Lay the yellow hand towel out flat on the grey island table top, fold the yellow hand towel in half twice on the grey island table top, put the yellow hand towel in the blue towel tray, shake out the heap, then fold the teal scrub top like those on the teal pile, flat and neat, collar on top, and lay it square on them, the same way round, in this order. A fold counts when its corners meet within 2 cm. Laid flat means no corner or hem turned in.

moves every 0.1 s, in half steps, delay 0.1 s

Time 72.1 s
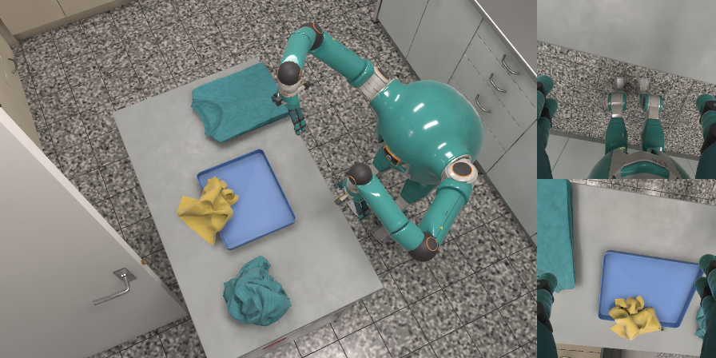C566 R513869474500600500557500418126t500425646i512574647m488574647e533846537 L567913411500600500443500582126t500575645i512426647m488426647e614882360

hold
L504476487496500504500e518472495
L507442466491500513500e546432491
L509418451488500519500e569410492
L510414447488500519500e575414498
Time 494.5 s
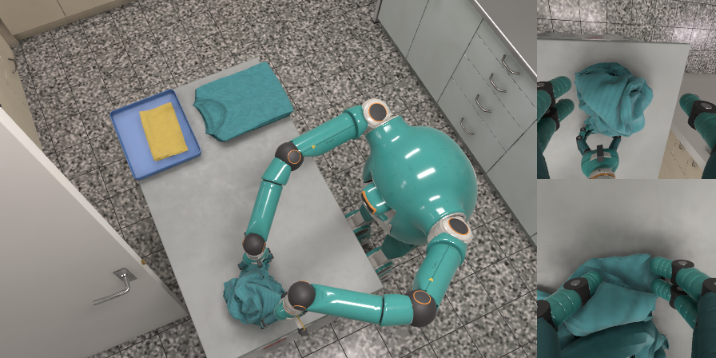C566 R483943366499600500591501540044t500468645i512529647m488530647e513862431 L503883309478597490411476461100t500559645i512442647m488442647e590830305

R500508500
R500508500
hold
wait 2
Rt500504500i500497500m500497500
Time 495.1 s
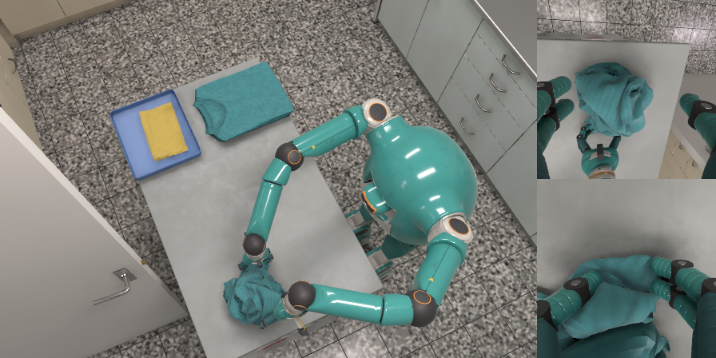C566 R483944366499600499591501540043t500469645i512528647m488530646e513862431 L503883309478597490411476461100t500559645i512442647m488442647e590830305

Rt500507499i500494499m500494499
Rt500511497i500491498m500491498
Rt500511497i500492498m500491498
Rt500509498i500493499m500493499
Rt500506499i500495499m500494499
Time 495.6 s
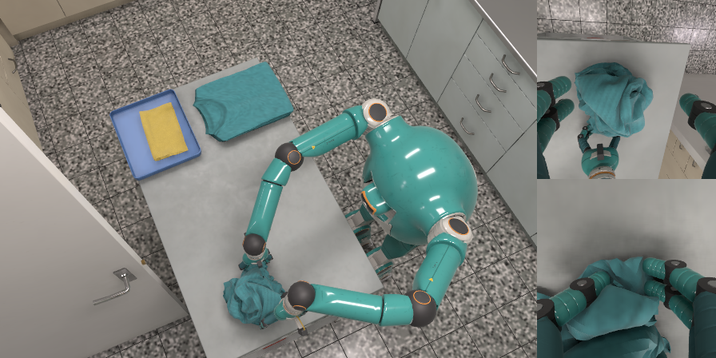C566 R483944366499600499591501540025t500479643i512520645m488521645e513863431 L503883309478597490411476461100t500559645i512442647m488442647e590830305

R500506500t500505500i500495500m500495500
Rt500502501i500497500m500498501
Rt500499501i500499500
R501506501t500498502i500500501
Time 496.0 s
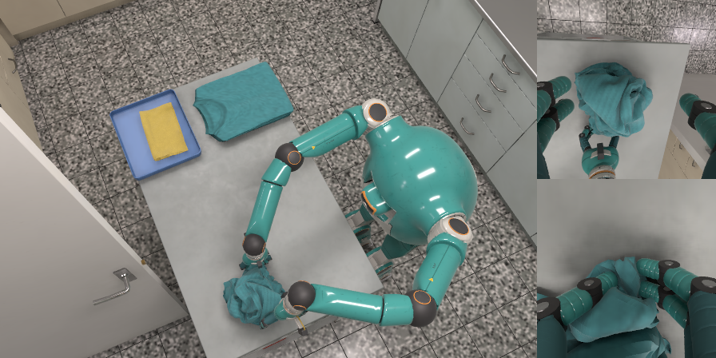C566 R483944366499600499591501540016t500483643i512516645m488517645e513863431 L503883309478597490411476461100t500559645i512442647m488442647e590830305

R501508501t500500501i500499500
Rm500500501
Rt500503500i500496499m500497500
Rt500506499i500494499m500495499
R501506501m500495499
Rt500505499i500495499m500495499
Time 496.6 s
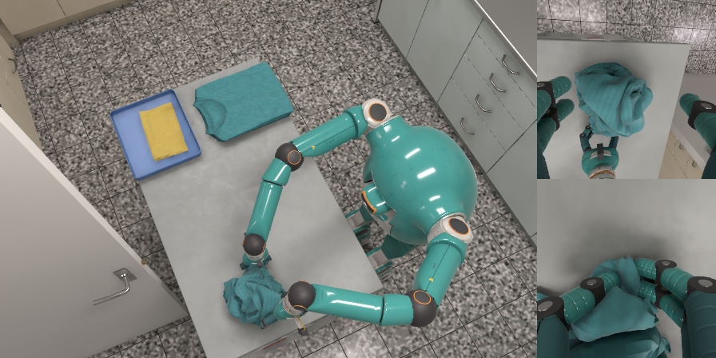C566 R483944366499600499591501540010t500486643i512513645m488514645e513863431 L503883309478597490411476461100t500559645i512442647m488442647e590830305

Rt500505499i500495499m500496499
Rm500496499
hold
Rt500505499i500496499m500496500
hold
Rt500506498i500495498m500495499
Rt500513494i500489496m500489496
Rt500520490i500483493m500484493
R500504500
Rt500520490m500485493
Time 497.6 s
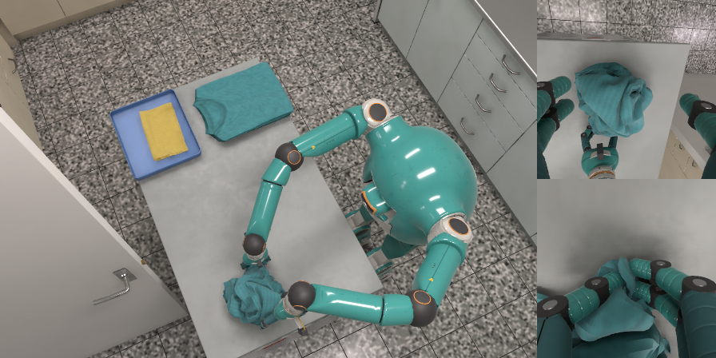C566 R483944366499600499591501540003t500490643i512510645m488509645e513863431 L503883309478597490411476461100t500559645i512442647m488442647e590830305

Ri500483492
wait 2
R500478508
R501452514
R498436517
